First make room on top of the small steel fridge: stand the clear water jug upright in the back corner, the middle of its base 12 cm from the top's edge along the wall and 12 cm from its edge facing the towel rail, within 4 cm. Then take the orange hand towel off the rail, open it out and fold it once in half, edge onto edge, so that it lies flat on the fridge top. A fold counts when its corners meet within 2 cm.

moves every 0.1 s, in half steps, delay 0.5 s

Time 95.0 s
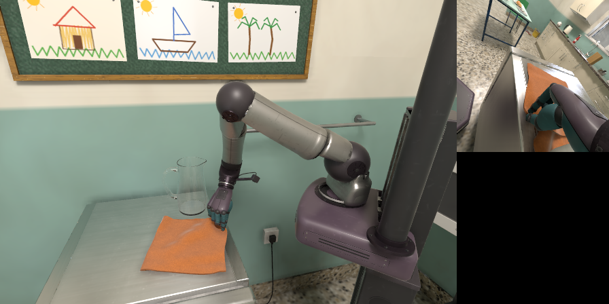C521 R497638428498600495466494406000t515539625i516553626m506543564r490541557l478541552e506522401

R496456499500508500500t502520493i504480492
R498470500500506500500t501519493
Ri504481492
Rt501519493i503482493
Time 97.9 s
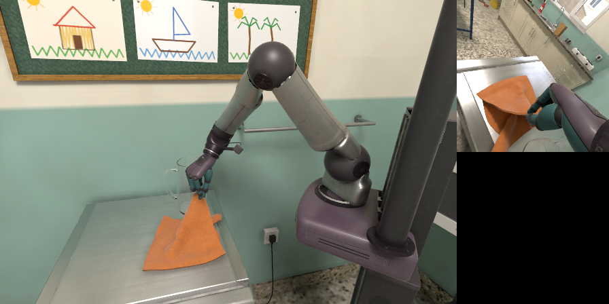C521 R474603428500600499423500436000t515539625i517552626m506545563r490543556l478542551e524501385

R363480498499546504500e461554478
R363492498499544506500e454562485
R365504499501540508500e451570491
R365516499501536510500e448578499
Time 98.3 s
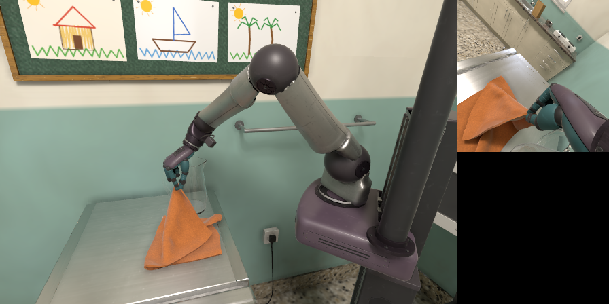C521 R453596428501600500409501460000t515539625i517551626m506545563r490543556l478542551e523504380

R365524499500534512500e445586504
R367530497500532512500e444590510
R371540498500530512500e445598516
R381552497500526512500e448602523
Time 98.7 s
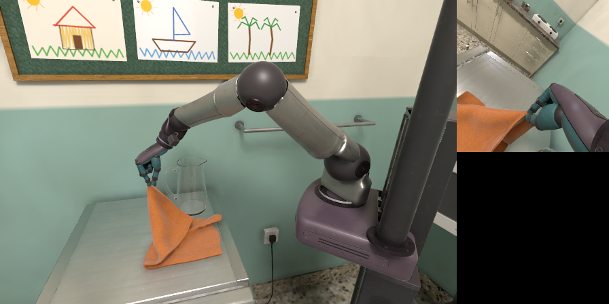C521 R431594428499600500401499483000t515539625i517551625m506545563r490543556l478542551e516513377

R393566499500522512500
R403576500500520512500
R409582501500518512500
R421586501501516510500
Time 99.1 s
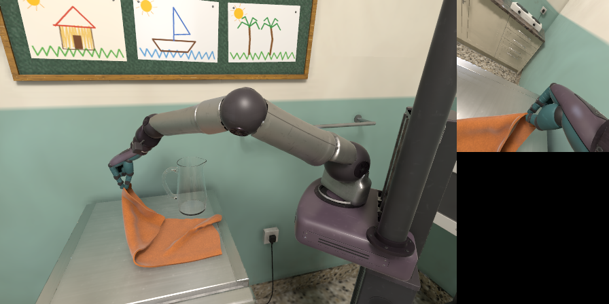C521 R408598428494600500400494502000t515539625i517551625m506545563r490543556l478542551e507527378

R435586501501514508500t501519493
R451584501501510506500
R464580501501508506500
R470576500501506504500
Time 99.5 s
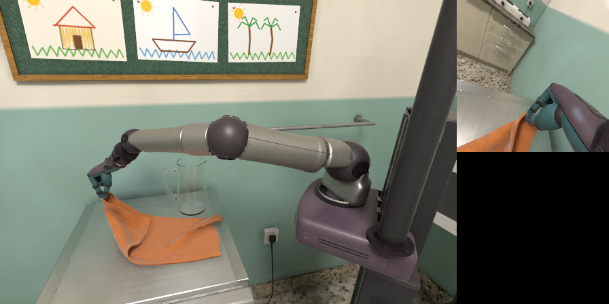C521 R390609427488599502402488514000t515538625i517550625m506545563r490543556l478542551e500544384

R474574500501506504500
R478564501
R484550500500504502500
R492534499
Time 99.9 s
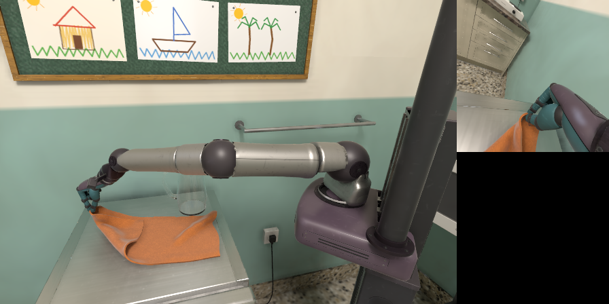C521 R380623427485599503403485520000t515538625i517550625m506545563r490543556l478542551e497559391

hold
hold
hold
hold
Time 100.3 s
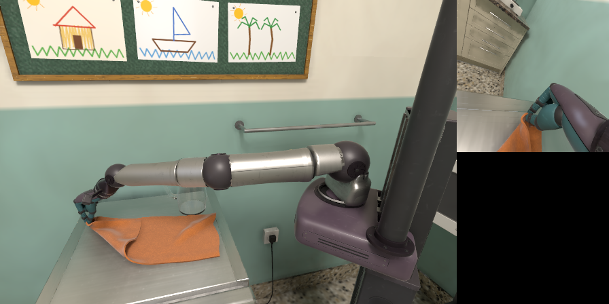C521 R376634427484599504404483523000t515538625i517550625m506545563r490543556l478542551e496571400

hold
hold
hold
Rt501512496i501491497m500499503r500500502l500499501
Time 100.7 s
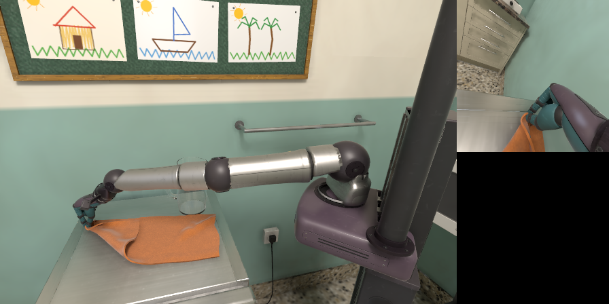C521 R375636427484599504404483523000t515538625i517550625m506545563r490543556l478542551e496573404

Rt501498498i500506500m500499506r500499503l501498503
Rt500489499i498516501m500497509r500498508l501498507
Rt501488499i498519500m500499508r500499505l501499504
Rt501487500i499515499m500499504l500499503
Rt500490500i499505499m500500502r500500502l500500502
Ri500499500m500501502
Rt500495500
Ri500498500r500500502l500500501
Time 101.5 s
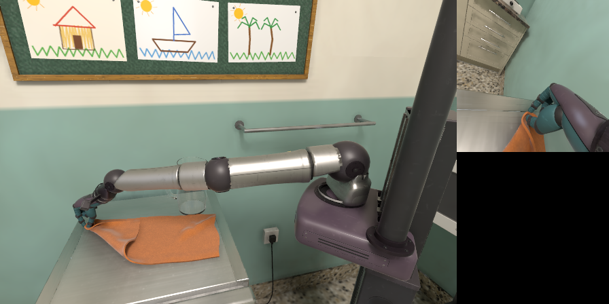C521 R375636427484599504404483523006t515532624i515563626m506542571r490541563l479540557e496574404

hold
Rt500499501
R504496501
R504486501500500502500t500500501
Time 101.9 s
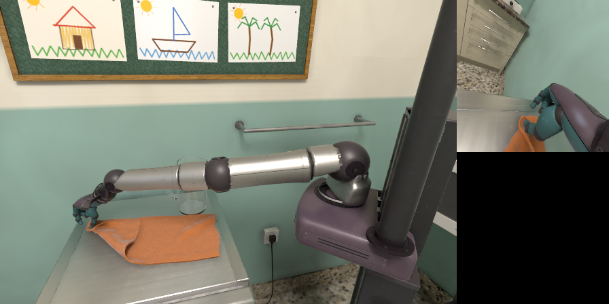C521 R375636427484599504404483523017t515524624i515568626m506543574r490541564l479539558e496573404

R504474501501500504500t500500501
R504458501t500501501
R508446501501500504500t500502500e502464458
R532442503504494499500t500503500e503442434
R562446503509490491500e511422411
R595454500512484484500e518406400
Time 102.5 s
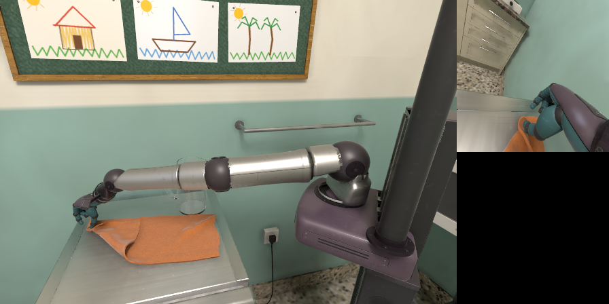C521 R375635427483598504404482523017t515523624i515567625m506543574r490541566l478539559e496572402

R619464499515480478500e526402405
R629476502518476476500e532406418
R630484507520474477500e534416432
R625498514523472481500e532426448
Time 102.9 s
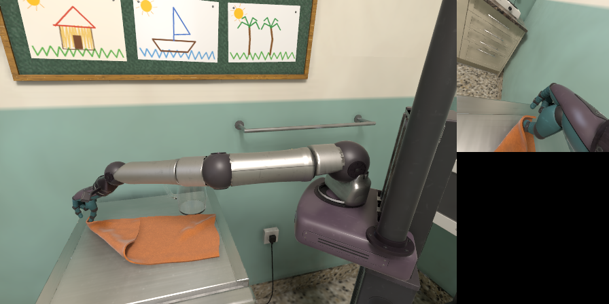C521 R378626428483598506404482521015t515526625i515567625m506543574r490541566l478539559e496563392

R618508523524472485500e530436462
R602512525522474489500e524450475
R584512522517478492500e519464482
R555508514511486494500e512478490
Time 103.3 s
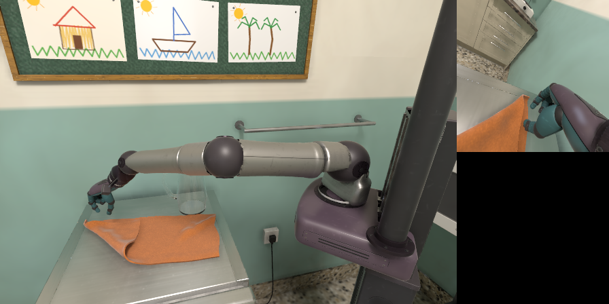C521 R397622428493599514401492508014t515526625i515567625m506543574r490541566l478539559e501547378

R529504508507492497500e505492495
hold
hold
hold
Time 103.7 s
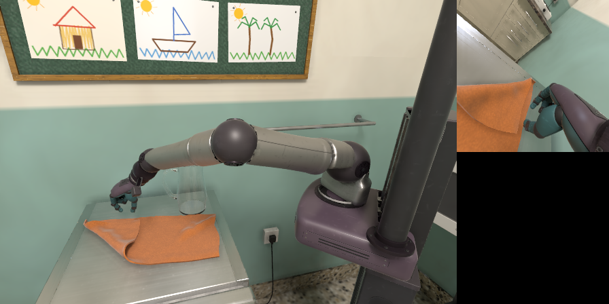C521 R414623432496597525400498492014t515526625i515567625m506543574r490541566l478539559e505538372

hold
R502508502499500504500t500504499i500498500
R502520502499500506500t500509498i501492499m500500498r500500499l501500499
R501530506499500510500t500504499i500497499m500500499r500499500l501500500
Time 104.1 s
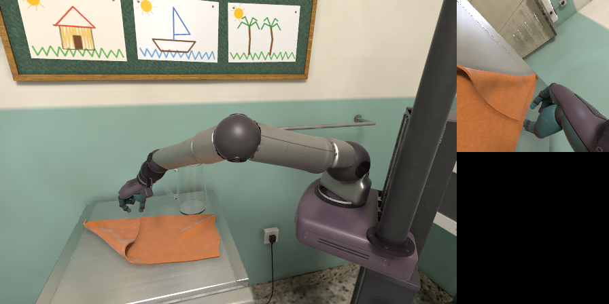C521 R418624433497596528401500489014t515526625i515567625m506543574r490541566l478539559e506536372

R499534506498500512500t500508498i501493498m500500498r500500498l500500499
R499538506498500512500t499496501i499502501m500500501r500500501l500500501
R499538506499500510500
R501534504499500508500t500494501i499504501
R502530502
R504528503
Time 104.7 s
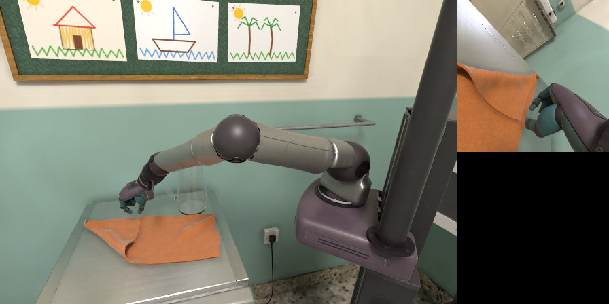C521 R417627433494596527401496489006t515532623i516562624m506543573r490540565l479539559e505537373

R504524501
R504516501
hold
hold
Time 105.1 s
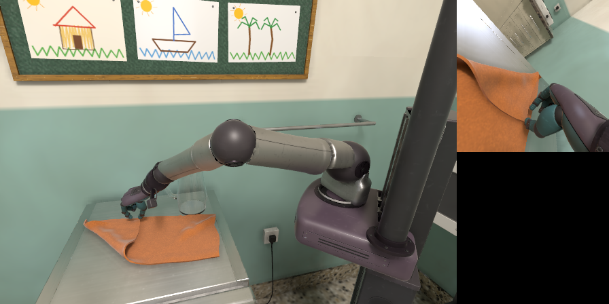C521 R416633434489596526401491489010t515529624i515564625m507543574r490541566l479539559e504541374

hold
R504494501
R504488499t500500501
R509490495
